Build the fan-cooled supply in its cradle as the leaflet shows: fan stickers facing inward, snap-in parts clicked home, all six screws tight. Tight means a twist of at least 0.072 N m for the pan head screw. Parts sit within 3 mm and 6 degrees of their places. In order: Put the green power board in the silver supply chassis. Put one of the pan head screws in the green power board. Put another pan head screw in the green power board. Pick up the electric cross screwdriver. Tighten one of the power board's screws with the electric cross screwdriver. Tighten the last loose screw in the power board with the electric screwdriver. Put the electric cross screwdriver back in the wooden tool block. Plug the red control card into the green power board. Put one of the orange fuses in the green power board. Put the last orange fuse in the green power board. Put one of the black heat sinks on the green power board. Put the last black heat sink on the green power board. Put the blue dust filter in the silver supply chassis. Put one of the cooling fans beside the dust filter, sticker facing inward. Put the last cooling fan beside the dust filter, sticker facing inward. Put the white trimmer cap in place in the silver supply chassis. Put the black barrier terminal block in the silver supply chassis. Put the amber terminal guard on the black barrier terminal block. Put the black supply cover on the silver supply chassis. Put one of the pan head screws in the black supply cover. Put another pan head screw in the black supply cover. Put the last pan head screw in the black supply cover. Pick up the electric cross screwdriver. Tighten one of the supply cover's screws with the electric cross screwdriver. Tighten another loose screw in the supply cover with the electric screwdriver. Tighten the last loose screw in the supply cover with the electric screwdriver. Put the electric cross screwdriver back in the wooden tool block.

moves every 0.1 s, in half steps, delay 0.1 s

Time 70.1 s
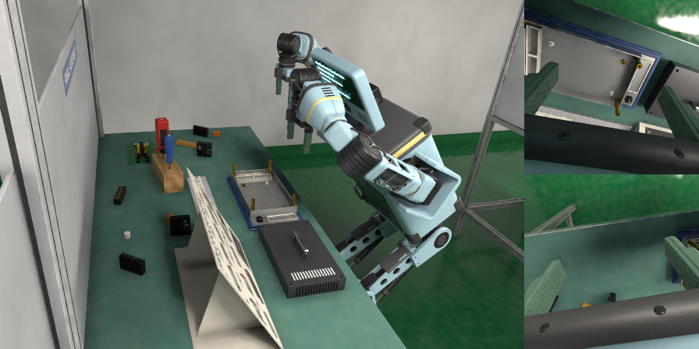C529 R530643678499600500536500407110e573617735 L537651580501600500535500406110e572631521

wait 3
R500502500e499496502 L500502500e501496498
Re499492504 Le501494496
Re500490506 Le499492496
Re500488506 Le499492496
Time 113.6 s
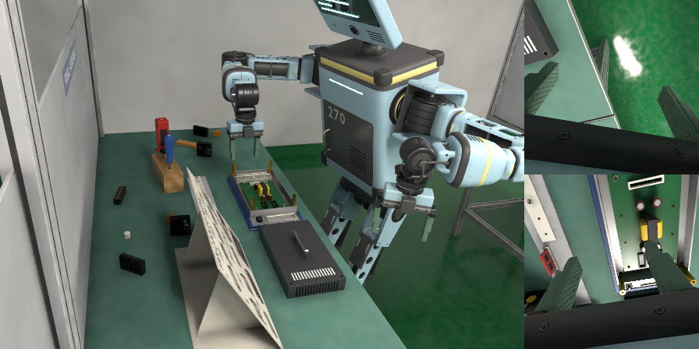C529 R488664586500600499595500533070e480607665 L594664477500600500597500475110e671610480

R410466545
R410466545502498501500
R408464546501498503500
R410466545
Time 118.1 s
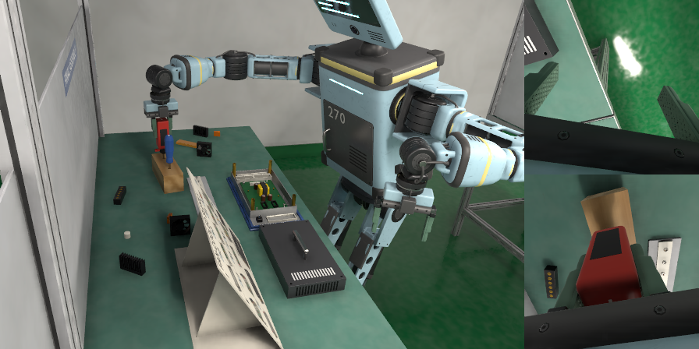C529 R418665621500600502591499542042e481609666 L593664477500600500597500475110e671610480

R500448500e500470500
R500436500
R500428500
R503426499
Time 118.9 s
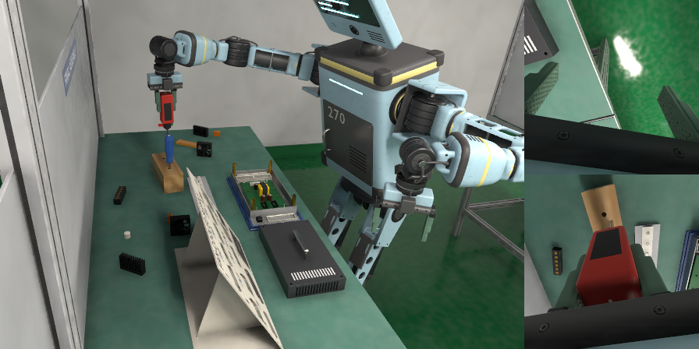C529 R424640621499600502591500542042e481598670 L593664477500600500597500475110e671610480

R562494499501502498500
R558500493501502498500
R571502481
R588504470498504499500
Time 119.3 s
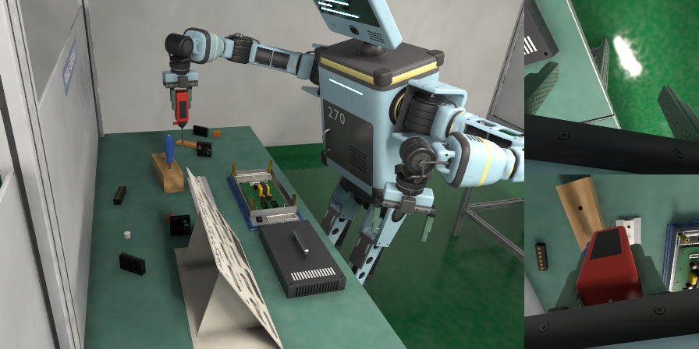C529 R440638619500600502592500540042e484597681 L593664477500600500597500475110e671610480

R596506461
R597508454501504498500e502498501
R595510449501504498500e498494490
R594510446499504497500e495494479
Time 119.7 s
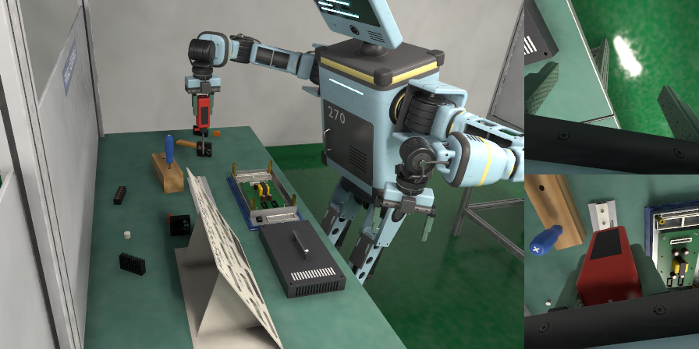C529 R460640610499600501593500537042e484597682 L593663477500600500597500475110e671610480

R594512446
R591508444500504500500
R590510442500504500500
R591512440
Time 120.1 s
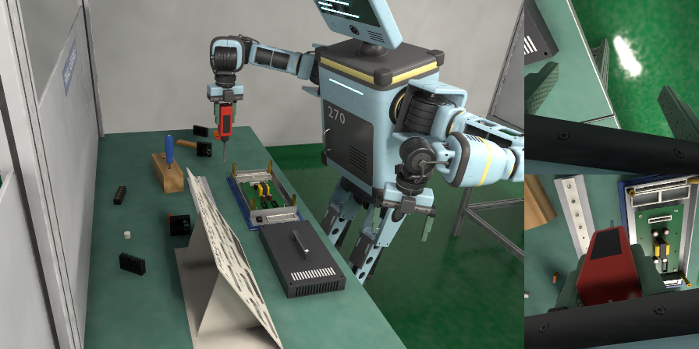C529 R480643598499600501594500535042e482597674 L593664477500600500597500475110e671610480

R589512439498502499500
R588510441498504499500e495492434
R587510442e498490427
R588510441500504500500e501492421
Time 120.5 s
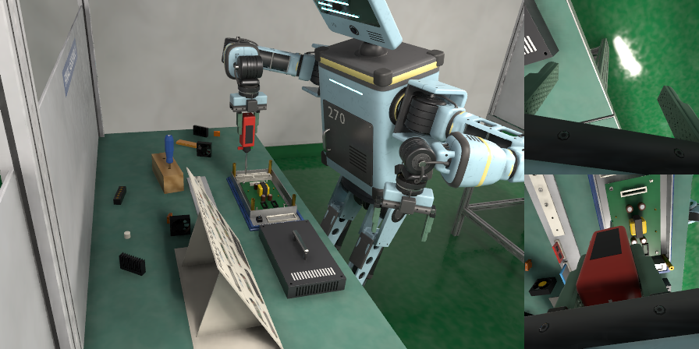C529 R499646585499600500595500533042e481596660 L593664477500600500597500475110e671610480

R588510441500504500500e506494417
R587512440501504498500e512498414
R586516441e517502414
R581520446498504499500e519504417
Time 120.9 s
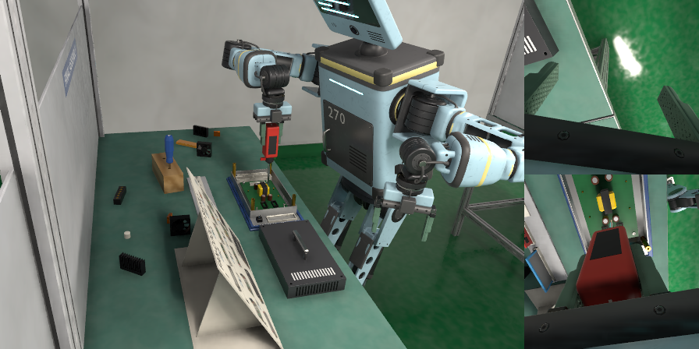C529 R518649572500600501595500530042e484595641 L593663477500600500597500475110e671610480

R564528457e517510434
R543528471
R521516486
R506506497
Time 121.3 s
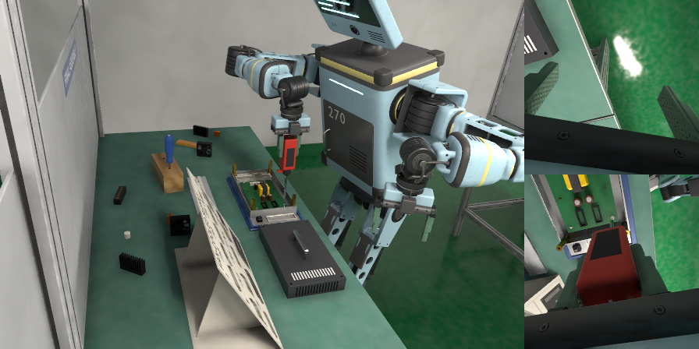C529 R529654565500600500596500529042e486597631 L594664477500600500597500475110e671610480

hold
hold
R498514499
R496530500
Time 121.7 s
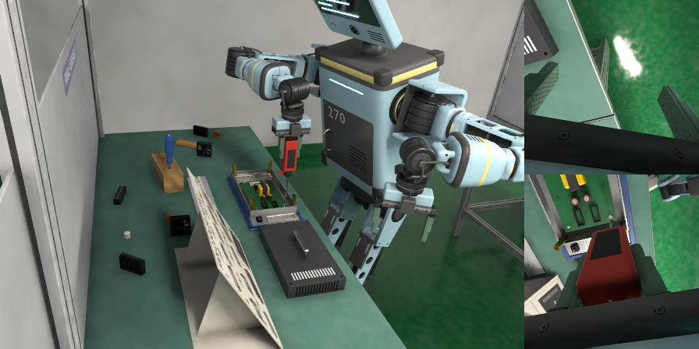C529 R529655565500600500596500529042e486598630 L593664477500600500597500475110e671610480

R497524501
hold
hold
hold
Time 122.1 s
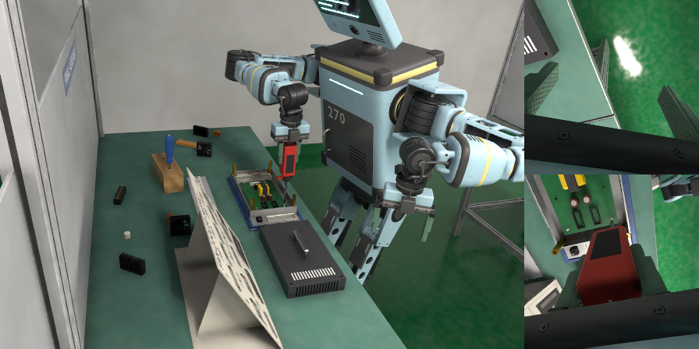C529 R528659565500600500596500529042e486600630 L593664477500600500597500475110e671610480

R500500500
R500508500
R500516500
R502516501
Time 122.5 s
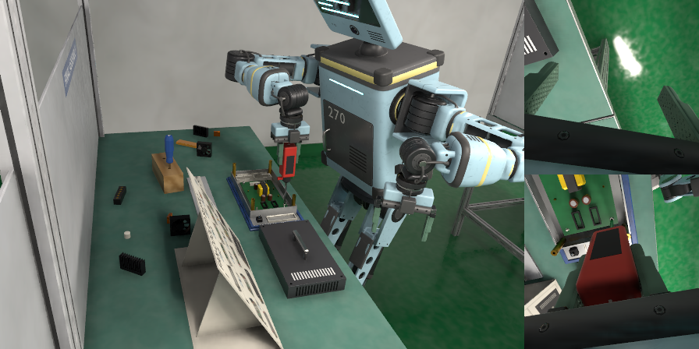C529 R528660565500600500596500529042e486601630 L593664477500600500597500475110e671610480

R501514498
R501512498
hold
R500510500
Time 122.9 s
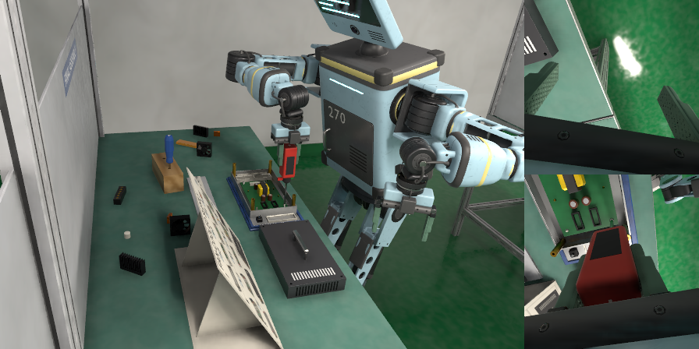C529 R528660565500600501596500529042e486601630 L594664477500600500597500475110e671610480

hold
hold
hold
hold
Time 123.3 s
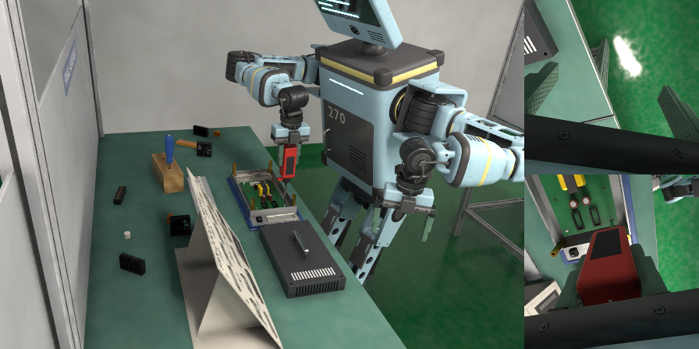C529 R528661565500600500596500529042e486601630 L594664477500600500597500475110e671610480

hold
hold
hold
hold
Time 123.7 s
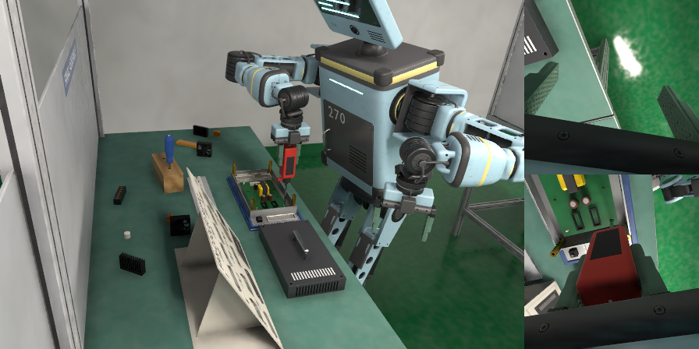C529 R528661565500600500596500529042e486601630 L594664477500600500597500475110e671610480

R500510500
hold
hold
hold
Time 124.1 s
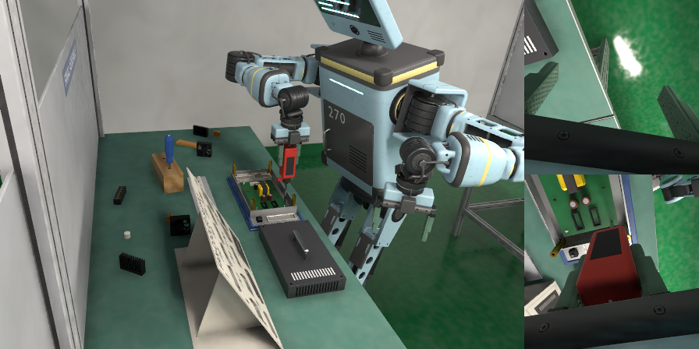C529 R528661565500600500596500529042e486602630 L594664477500600500597500475110e671610480

R501510498
hold
hold
R500510500
